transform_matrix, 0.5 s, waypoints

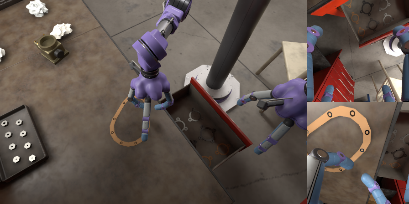R 715 -388 925, 25 4 -97, -10 100 2, 31, tips 0 -26 163, 146 0 157, 0 25 162, -146 0 157. L 737 10 1061, 0 0 -100, -42 -91 0, 195, tips 0 110 179, 110 0 179, 0 -110 179, -110 0 179. Camera 1031 -294 1635, -43 -11 -89, -22 98 -2
right matrix: -0.963 -0.095 0.250 0.715 -0.088 0.995 0.041 -0.388 -0.253 0.018 -0.967 0.925; gripper: 0.031; thumb: 0.000 -0.026 0.163; index: 0.146 0.000 0.157; middle: 0.000 0.025 0.162; ring: -0.146 0.000 0.157
left matrix: 0.908 -0.419 0.001 0.737 -0.419 -0.908 0.003 0.010 0.000 -0.003 -1.000 1.061; gripper: 0.195; thumb: 0.000 0.110 0.179; index: 0.110 0.000 0.179; middle: 0.000 -0.110 0.179; ring: -0.110 0.000 0.179

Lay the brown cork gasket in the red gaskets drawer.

right matrix: -0.973 -0.231 0.013 0.738 -0.231 0.973 0.001 -0.391 -0.013 -0.002 -1.000 0.925; thumb: 0.000 -0.026 0.162; middle: 0.000 0.025 0.163
left matrix: 0.908 -0.419 0.000 0.737 -0.419 -0.908 0.001 0.010 0.000 -0.001 -1.000 1.061
